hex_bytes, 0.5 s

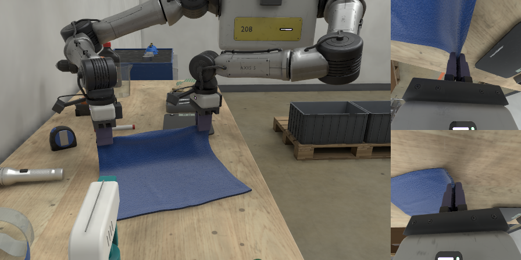R -233 333 813, -2 100 7, -36 -7 93, 4. L 23 333 919, -3 100 7, -36 -7 93, 4. Base. Camera 416, 0 35 94, 100 0 0

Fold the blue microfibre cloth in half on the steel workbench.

8093AE65862E7FC804FFF8063AE65462A7FA801FFF800800800
